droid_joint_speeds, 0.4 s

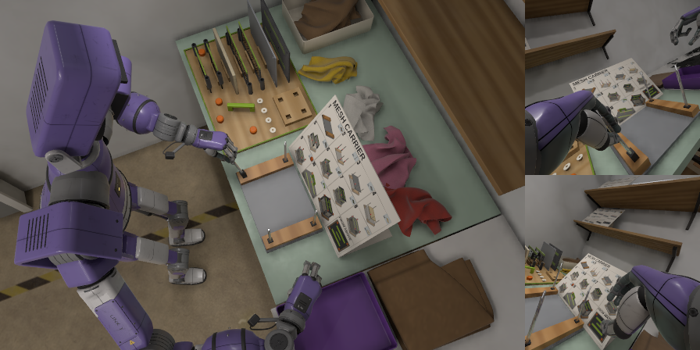R joints 43 52 -25 76 120 -58 -62, 516 -260 235, 14 53 -84, 60 63 50, 34, tips 15 23 124, 24 71 125, 6 71 125, -10 40 66. L joints -17 32 -17 134 -14 -33 48, 326 129 139, 39 -26 -88, -91 4 -42, 0, tips 15 -43 124, 24 -56 125, 6 -52 124, -10 -40 63. Torso joints 504. Base. Camera 454 -413 1414, -2 35 -94, 100 -8 -5

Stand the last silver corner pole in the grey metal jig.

[0.00, 0.00, 0.00, 0.00, 0.00, 0.00, 0.00, 0.65, 0.000, 0.000, 0.000, 0.000, 0.000, 0.000, 0.000, 0.000, 0.000, 0.000, 0.000, 0.000, 0.31, 0.10, -0.21, 0.03, 0.14, -0.45, -0.05, 1.00, 0.000, 0.000, 0.000, 0.000, 0.000, 0.000, 0.000, 0.000, 0.000, 0.000, 0.000, 0.000, -0.001, 0.000, 0.000, 0.000]
